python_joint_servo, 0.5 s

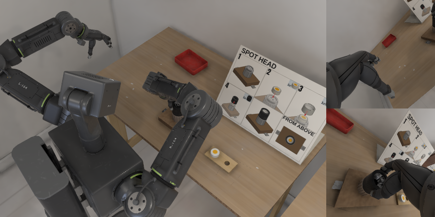R joints 117 -9 -112 93 83 -81 120, 462 118 106, 0 -1 -100, 95 -31 0, 48, tips 12 8 105, 20 70 105, 5 69 105, -8 33 49, -18 34 44. L joints 57 127 -42 121 114 -60 5, 329 461 247, 0 0 -100, -100 0 0, 81, tips 13 10 103, 18 -89 104, 3 -90 105, -11 -90 102, -24 -88 86. Torso joints 649. Base. Camera -114 -587 1156, 37 53 -76, 78 -62 -5
right.servo_j([2.045, -0.165, -1.959, 1.623, 1.445, -1.407, 2.092])
right.gripper.move(0.048)
right.move_thumb(0.012, 0.008, 0.105)
right.move_index(0.020, 0.070, 0.105)
right.move_middle(0.005, 0.069, 0.105)
right.move_ring(-0.008, 0.033, 0.049)
right.move_little(-0.018, 0.034, 0.044)
left.servo_j([0.996, 2.210, -0.734, 2.119, 1.986, -1.041, 0.089])
left.gripper.move(0.081)
left.move_thumb(0.013, 0.010, 0.103)
left.move_index(0.018, -0.089, 0.104)
left.move_middle(0.003, -0.090, 0.105)
left.move_ring(-0.011, -0.090, 0.102)
left.move_little(-0.024, -0.088, 0.086)
torso.move(0.649)
base.move(0.000, 0.000, 0.000)

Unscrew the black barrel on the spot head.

right.servo_j([1.934, 0.028, -1.866, 1.787, 1.197, -1.245, 1.701])
right.gripper.move(0.034)
right.move_thumb(0.014, 0.030, 0.101)
right.move_index(0.019, 0.058, 0.104)
right.move_middle(0.005, 0.058, 0.103)
right.move_ring(-0.009, 0.035, 0.047)
right.move_little(-0.018, 0.035, 0.042)
left.servo_j([1.000, 2.212, -0.743, 2.121, 1.984, -1.036, 0.086])
torso.move(0.651)
